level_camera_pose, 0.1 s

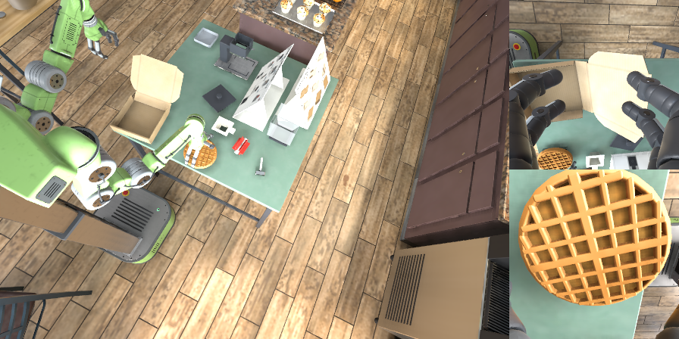R -153 1247 596, -1 100 0, -43 0 -90, 126, tips 19 -96 130, 18 95 133, -18 96 133, -18 -96 133. L -578 987 972, 4 100 9, 44 -10 89, 65, tips 18 41 146, 18 -40 146, -18 -40 146, -18 40 146. Base. Camera 2064, 10 92 37, 99 -11 0
R462812399499600500457500410126t500500500i500500500m500500500r500500500 L356747493504600509544490589065t500500500i500500500m500500500r500500500 B500500500

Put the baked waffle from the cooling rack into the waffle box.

Rt500498499i500504498m500503498r500497498
